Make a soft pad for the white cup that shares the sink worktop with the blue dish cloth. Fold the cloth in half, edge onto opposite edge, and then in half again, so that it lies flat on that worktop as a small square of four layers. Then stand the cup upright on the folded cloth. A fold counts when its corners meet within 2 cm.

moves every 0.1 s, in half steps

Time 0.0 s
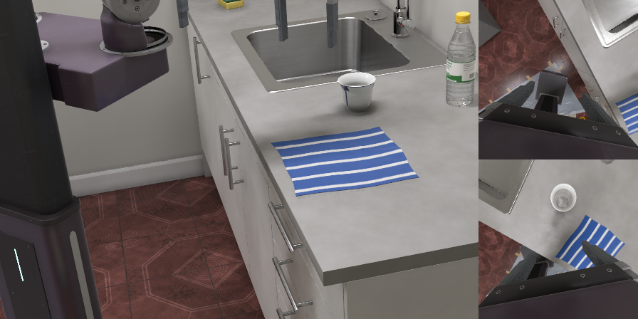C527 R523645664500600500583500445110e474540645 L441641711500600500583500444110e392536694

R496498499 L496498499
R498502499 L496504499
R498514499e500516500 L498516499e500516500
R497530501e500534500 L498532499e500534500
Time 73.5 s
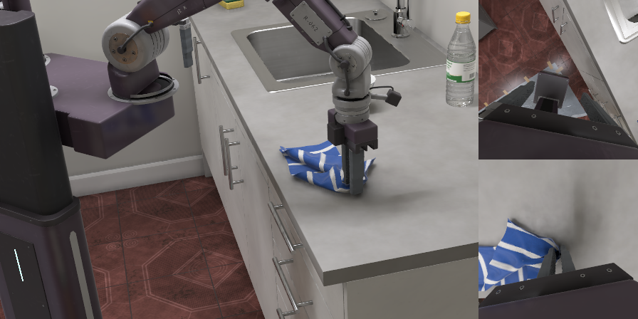C527 R537694587500600500536500407014e492585606 L441666711500600500583500444110e392561694

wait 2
R499488502
R503476503501500498503
R503462505
R495452509498500499500
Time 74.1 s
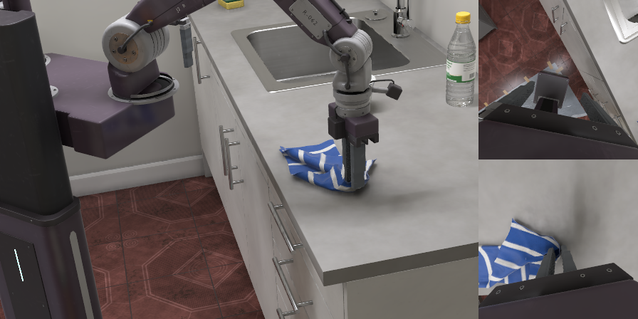C527 R538690587500600500536500407017e490583607 L441666711500600500583500444110e392561694

R483454520489502496500
R472464527475504492504
R463480534463506490500
R460494539456508488500
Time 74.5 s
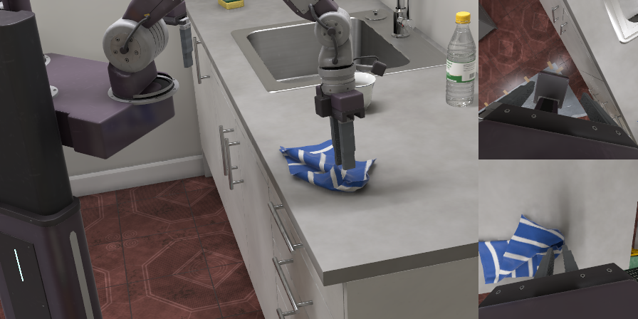C527 R533683592505599484533483407021e484572616 L440666711500600500583500444110e392561694

R459500541454506487500
R461500542454506485503
R462500538454508485500
R465500535454508485500
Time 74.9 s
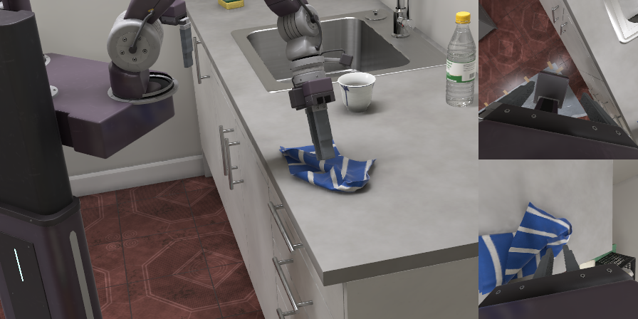C527 R524683601513587452525451417024e483569632 L441666711500600500583500444110e392561694

R474510521465506486500
R487526506482502492500
R496532494492502498500
R499528491
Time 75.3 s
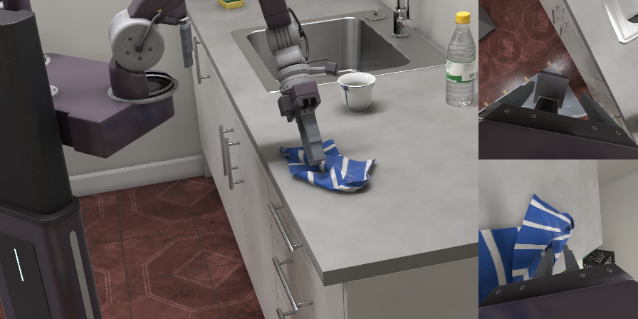C527 R521688603517576438520435426024e488576641 L441666711500600500583500444110e392561694

R498516493
hold
hold
hold
